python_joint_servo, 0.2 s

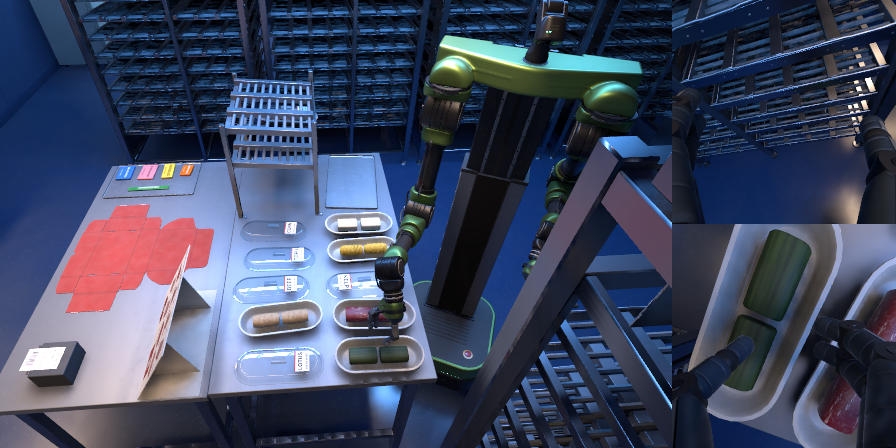R joints 3 8 97 25 -70 116, 605 -225 106, 23 -18 -95, -60 -80 1, 50, tips 0 -34 145, 12 33 147, -12 33 147. L joints -6 -43 141 11 -46 81, 380 249 204, 73 46 -51, 32 -88 -35, 126, tips 0 75 145, 12 -74 147, -12 -74 147. Torso joints 713. Base. Camera 1326 -91 1289, -67 -27 -69, -37 93 0
right.servo_j([0.046, 0.139, 1.691, 0.440, -1.227, 2.031])
right.gripper.move(0.050)
right.move_thumb(0.000, -0.034, 0.145)
right.move_index(0.012, 0.033, 0.147)
right.move_middle(-0.012, 0.033, 0.147)
left.servo_j([-0.106, -0.757, 2.453, 0.186, -0.796, 1.414])
left.gripper.move(0.126)
left.move_thumb(0.000, 0.075, 0.145)
left.move_index(0.012, -0.074, 0.147)
left.move_middle(-0.012, -0.074, 0.147)
torso.move(0.713)
base.move(0.000, 0.000, 0.000)

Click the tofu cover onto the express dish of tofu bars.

right.servo_j([0.201, 0.152, 1.687, 0.579, -1.455, 1.520])
right.gripper.move(0.051)
right.move_middle(-0.012, 0.032, 0.147)
left.servo_j([-0.106, -0.756, 2.453, 0.185, -0.796, 1.415])
